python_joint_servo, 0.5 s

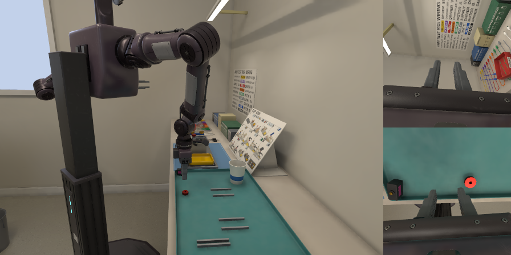R joints 63 98 -124 129 -34 -30 -37, 166 -355 930, 0 0 -100, -63 -77 0, 38. L joints -49 34 28 141 -11 2 133, 446 262 1258, 94 -35 1, 1 0 -100, 24. Torso joints 917. Base. Camera -413 -919 1349, 72 65 -26, 67 -74 2
right.servo_j([1.101, 1.710, -2.164, 2.246, -0.602, -0.517, -0.645])
right.gripper.move(0.038)
left.servo_j([-0.858, 0.586, 0.486, 2.459, -0.193, 0.040, 2.320])
left.gripper.move(0.024)
torso.move(0.917)
base.move(0.000, 0.000, 0.000)

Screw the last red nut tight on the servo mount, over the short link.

right.servo_j([1.018, 1.764, -2.239, 2.136, -0.390, -0.426, -0.782])
